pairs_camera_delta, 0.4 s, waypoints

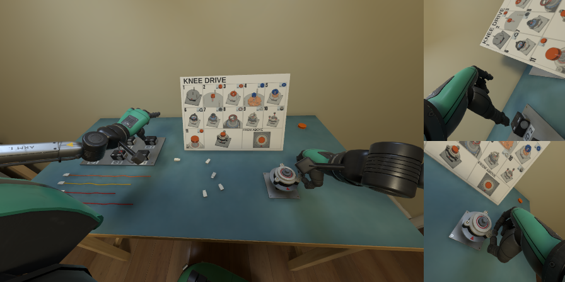R 265 108 417, 5 72 69, 10 -69 72, 4, tips 17 32 107, 18 59 108, 7 44 67, -10 41 60, -22 40 54. L -238 -62 555, -3 4 100, -48 88 -5, 69, tips 15 12 123, 15 -101 125, 7 -43 75, -10 -40 66, -21 -39 60. Base. Head 22 36. Camera 451, -5 -73 -68

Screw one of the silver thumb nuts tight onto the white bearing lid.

R: position x=+0 y=+3 z=+4 rotation rx=+0.5 ry=+0.0 rz=+0.0 grip=-2 thumb thumb_x=+0 thumb_y=+1 thumb_z=-1 index index_x=+1 index_y=-3 index_z=-1 middle middle_x=+0 middle_y=+0 middle_z=+1 ring ring_x=+0 ring_y=+0 ring_z=+0 little little_x=+0 little_y=+0 little_z=+0 | L: grip=+1 thumb thumb_x=+0 thumb_y=+0 thumb_z=+0 index index_x=+0 index_y=-4 index_z=-1 middle middle_x=+0 middle_y=+0 middle_z=+0 ring ring_x=+0 ring_y=+0 ring_z=-1 little little_x=+0 little_y=+0 little_z=+0 | base forward=+0 left=+0 turn_left=+0.0
